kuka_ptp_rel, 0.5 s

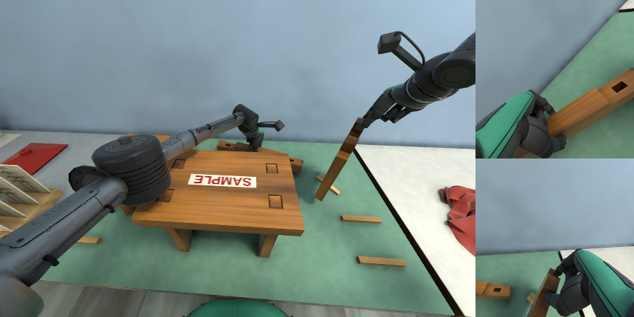R joints 101 79 -83 118 -116 78 -96, 512 -332 1081, 17 24 -96, 78 -63 -2, 13, tips 15 27 124, 15 66 125, 7 45 62, -10 43 56, -22 42 51. L joints 80 -4 -85 37 67 -51 26, 647 -81 861, -13 -3 -99, -93 35 11, 20, tips 15 -24 125, 15 -73 126, 7 -44 74, -10 -40 66, -21 -39 60. Torso joints 272. Base. Head 0 39. Camera 127 0 1330, 71 0 -70, 0 -100 0

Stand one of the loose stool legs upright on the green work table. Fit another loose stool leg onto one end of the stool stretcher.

R: PTP_REL {A1 -0.42, A2 -2.75, A3 0.20, A4 -1.74, A5 0.47, A6 -1.36, A7 -1.49}
R: GRIP(0.0)
L: PTP_REL {A1 3.03, A2 6.83, A3 1.26, A4 11.38, A5 -0.96, A6 -5.27, A7 4.87}
L: GRIP(0.0)
L: SET_thumb({thumb_x 2.9, thumb_y -33.2, thumb_z -13.2})
L: SET_index({index_x 5.4, index_y 37.3, index_z -13.9})
L: SET_middle({middle_x 0.1, middle_y -0.1, middle_z -5.5})
L: SET_ring({ring_x 0.1, ring_y -0.1, ring_z -5.1})
L: SET_little({little_x 0.8, little_y -0.8, little_z -4.0})
